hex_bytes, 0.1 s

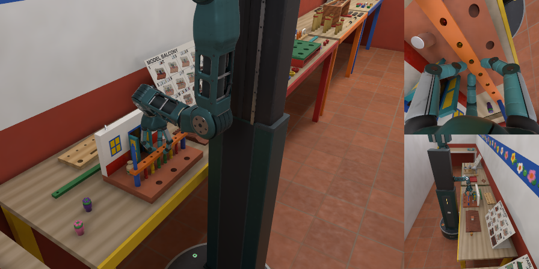R -155 673 994, 7 100 -4, -7 -3 -100, 26, tips 0 -19 149, 25 14 152, -15 8 149. Base. Camera 774, 0 53 85, 100 0 0

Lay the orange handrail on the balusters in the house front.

7FF800809800800800ECF800800800800800800800800800800800800
